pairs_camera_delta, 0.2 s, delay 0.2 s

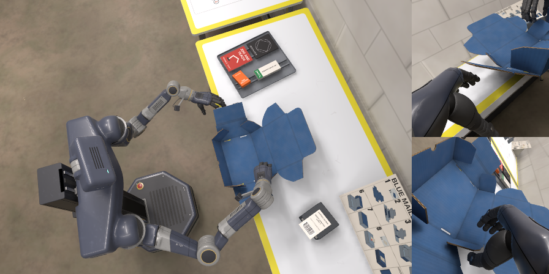R 260 181 1443, 39 25 89, -17 -92 34, 52, tips 15 13 125, 21 81 125, 4 81 125, -13 81 122, -29 89 109. L 39 -132 1652, 53 53 66, -82 12 57, 96, tips 15 12 123, 21 -106 124, 4 -106 125, -12 -107 122, -33 -99 105. Base. Camera 2353, -10 -33 -94

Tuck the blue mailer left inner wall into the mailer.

R: position x=+10 y=+6 z=+20 rotation rx=+0.0 ry=-0.1 rz=+0.0 grip=-1 thumb thumb_x=+0 thumb_y=+0 thumb_z=+0 index index_x=+0 index_y=+0 index_z=+0 middle middle_x=+0 middle_y=+0 middle_z=+0 ring ring_x=+0 ring_y=+0 ring_z=+0 little little_x=+1 little_y=-3 little_z=+0 | L: position x=+8 y=+16 z=-19 rotation rx=-17.2 ry=-5.7 rz=-9.6 thumb thumb_x=+0 thumb_y=+0 thumb_z=+0 index index_x=+0 index_y=+0 index_z=+0 middle middle_x=+0 middle_y=+0 middle_z=+0 ring ring_x=+0 ring_y=+0 ring_z=+0 little little_x=-3 little_y=-1 little_z=+0 | base forward=+0 left=+0 turn_left=+0.0
